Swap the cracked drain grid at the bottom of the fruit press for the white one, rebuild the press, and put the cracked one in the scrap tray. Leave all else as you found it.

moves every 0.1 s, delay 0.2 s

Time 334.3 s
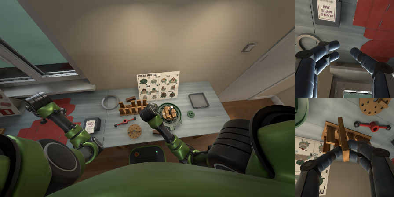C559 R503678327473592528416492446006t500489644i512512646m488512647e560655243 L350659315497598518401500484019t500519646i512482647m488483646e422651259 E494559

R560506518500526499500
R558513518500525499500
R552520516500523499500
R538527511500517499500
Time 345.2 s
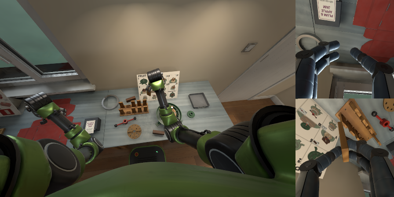C559 R509661369473596508444491418006t500488644i512511647m488511646e542650280 L350659314497598517401500484019t500519646i512482647m488483646e422651258 E494559

R569506477500526499500
R568507471500526499500
R566507466500525499500
R564507462500525500500
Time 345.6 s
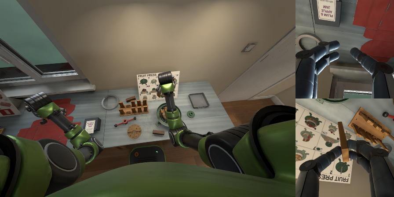C559 R530663365477596515423491436006t500488644i512511647m488511646e548653272 L350659314497598517401500484019t500519646i512482647m488483646e422651258 E494559

R562509460500524500500
R561514458500524500500
R559522458499523499500
R556531460499522499500
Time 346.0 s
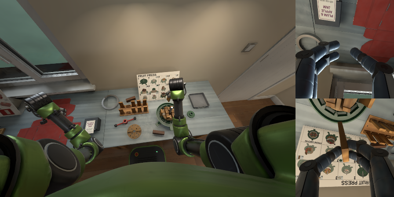C559 R550665354481596521409491459006t500488644i512511647m488511646e553655260 L350659315497598518401500484019t500519646i512482647m488483646e422651259 E494559

R547542466499518499500
R536551473500514499500
R522551483500509499500
R511543491
